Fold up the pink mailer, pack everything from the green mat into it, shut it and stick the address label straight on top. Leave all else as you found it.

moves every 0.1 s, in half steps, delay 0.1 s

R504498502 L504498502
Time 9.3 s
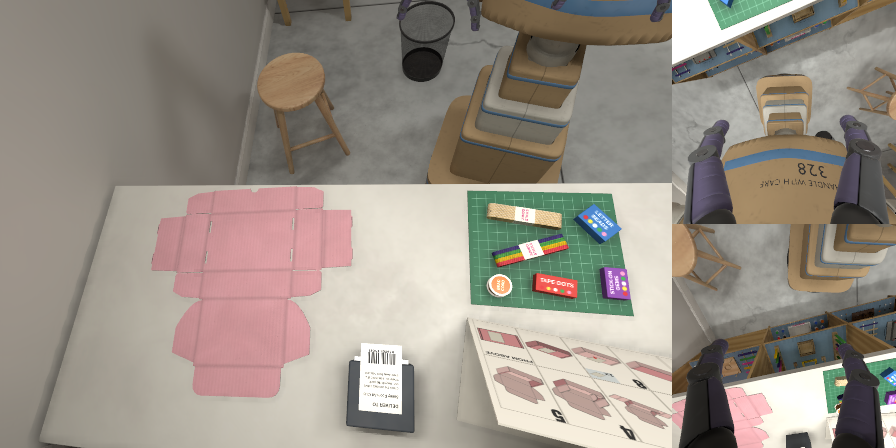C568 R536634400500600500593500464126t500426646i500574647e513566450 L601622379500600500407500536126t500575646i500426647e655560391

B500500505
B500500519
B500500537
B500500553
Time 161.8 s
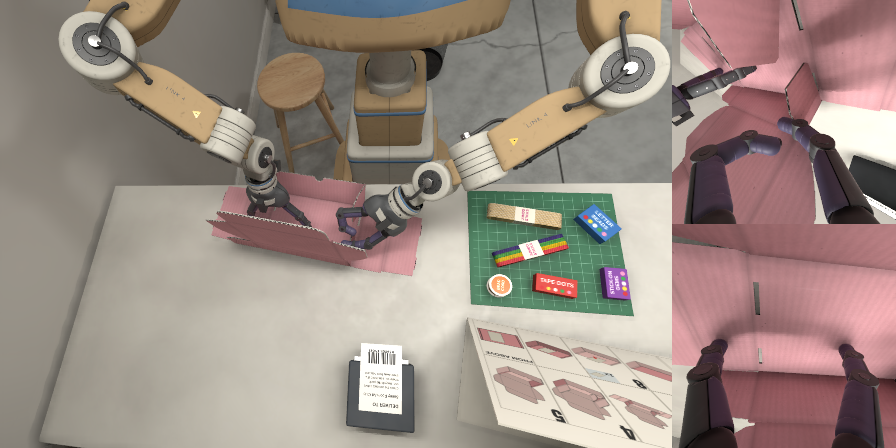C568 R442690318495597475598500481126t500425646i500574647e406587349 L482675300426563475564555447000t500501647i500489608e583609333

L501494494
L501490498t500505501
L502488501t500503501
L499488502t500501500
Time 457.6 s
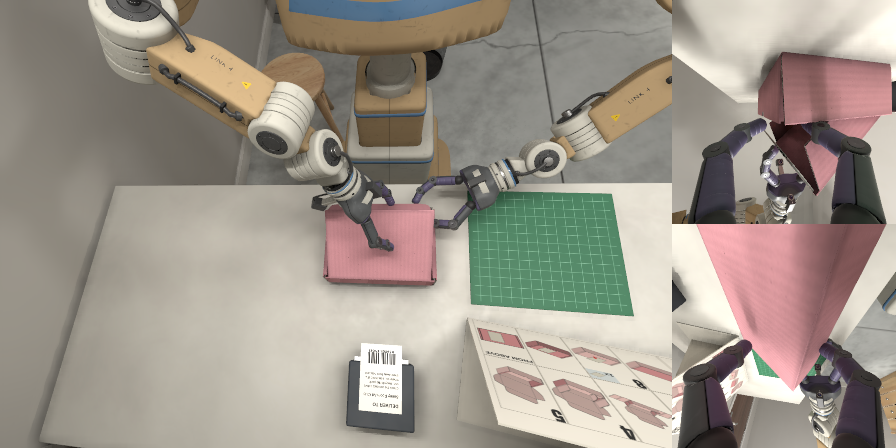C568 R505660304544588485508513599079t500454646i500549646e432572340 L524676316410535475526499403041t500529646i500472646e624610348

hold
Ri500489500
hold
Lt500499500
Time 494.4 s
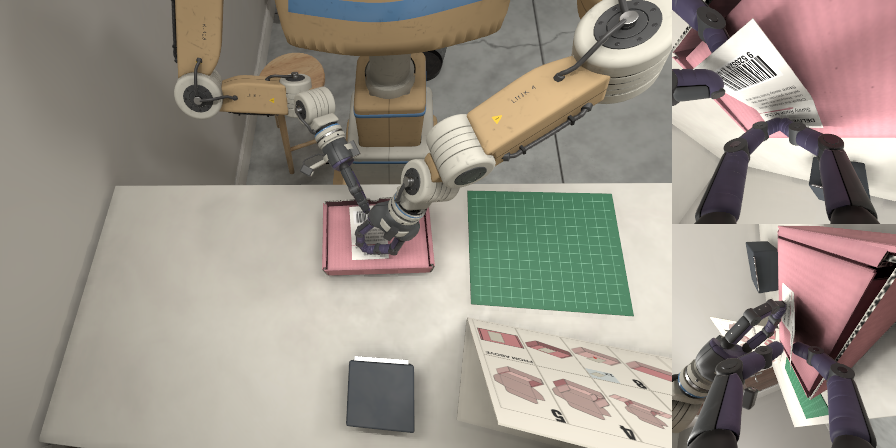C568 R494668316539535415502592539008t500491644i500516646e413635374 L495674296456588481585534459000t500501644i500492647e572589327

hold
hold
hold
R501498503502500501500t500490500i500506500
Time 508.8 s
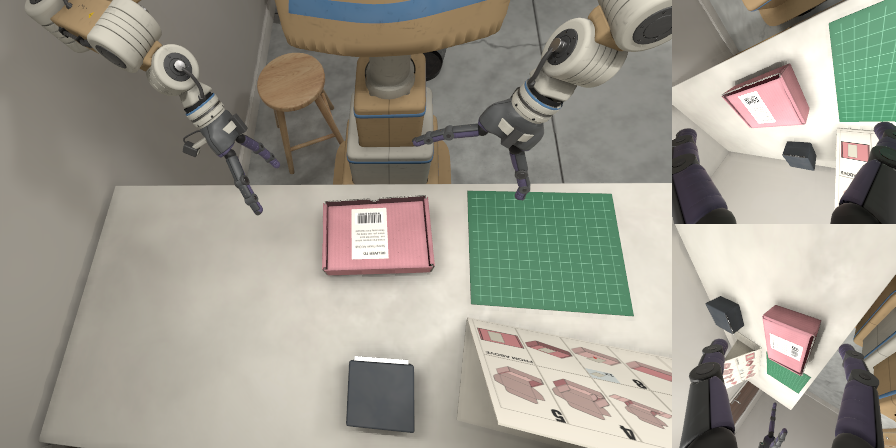C568 R447644323540580454502549587126t500425646i500574647e376592384 L540645320456588481585534459126t500602627i500398629e624573340

L502498501
hold
hold
hold
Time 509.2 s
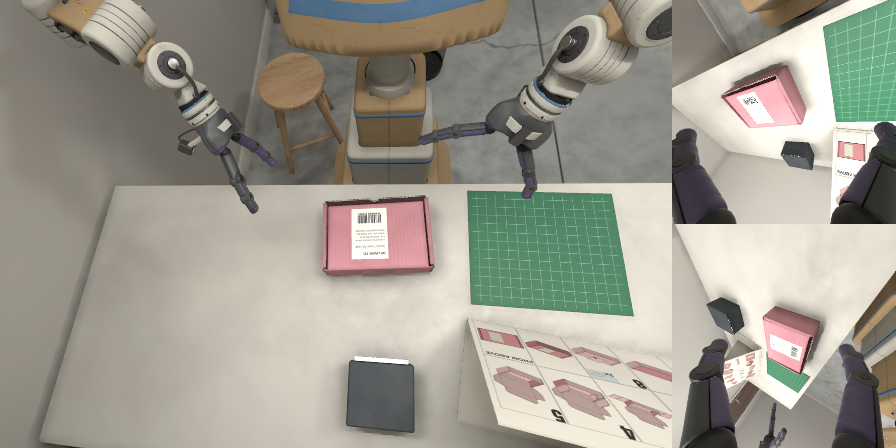C568 R446644323540580455502549587126t500425646i500574647e375591385 L542644320456588481585534459126t500602627i500398629e625572341

hold
R501498503
hold
hold
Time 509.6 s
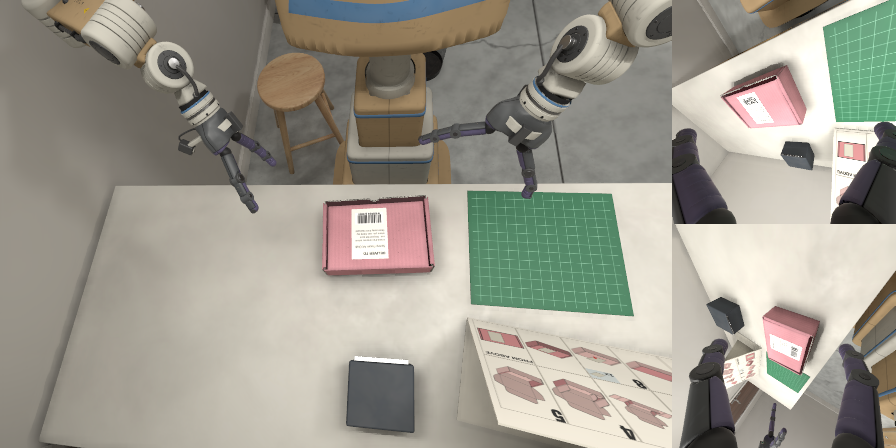C568 R446644324540580455501549587126t500425646i500574647e375591385 L542644320456588481585534459126t500602627i500398629e625572341

L501498503
hold
hold
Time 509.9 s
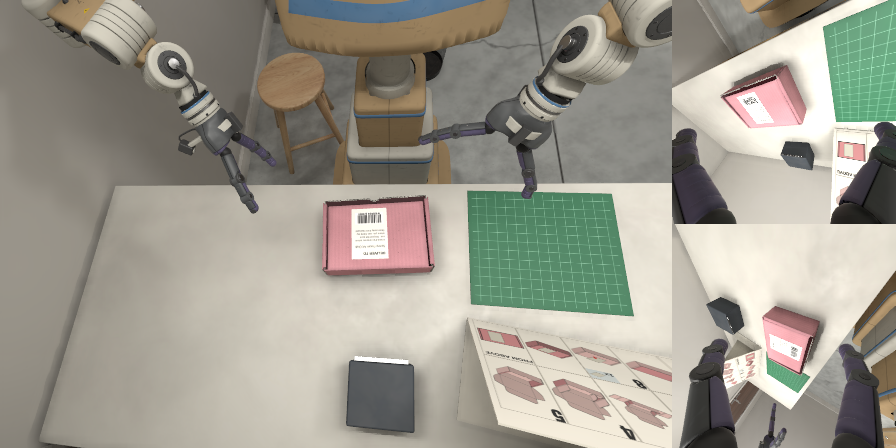C568 R446644324540580455501549587126t500425646i500574647e375591385 L542644320456588481585534459126t500602627i500398629e625572341

hold
hold
hold
hold
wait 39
done
